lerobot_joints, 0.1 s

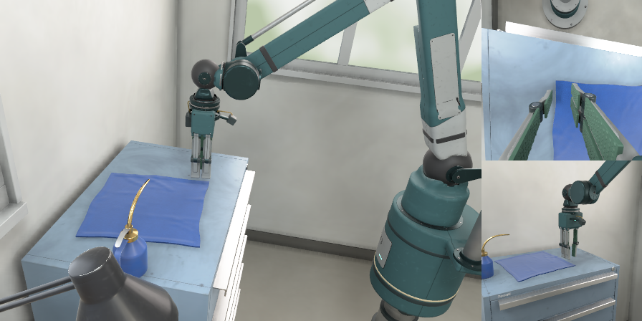R joints -7 23 128 0 90 -1, 787 94 68, 0 0 -100, -15 99 0, 44. Torso joints 180. Camera 550 1191 718, 9 -87 -48, -98 -15 9
{"j1.pos": -7.1, "j2.pos": 22.8, "j3.pos": 127.6, "j4.pos": -0.1, "j5.pos": 90.0, "j6.pos": -1.2, "grip.pos": 27, "t1.pos": 179.9}

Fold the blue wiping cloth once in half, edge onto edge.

{"j1.pos": -7.1, "j2.pos": 24.3, "j3.pos": 130.0, "j4.pos": -0.1, "j5.pos": 90.1, "j6.pos": -1.2, "grip.pos": 27, "t1.pos": 180.0}
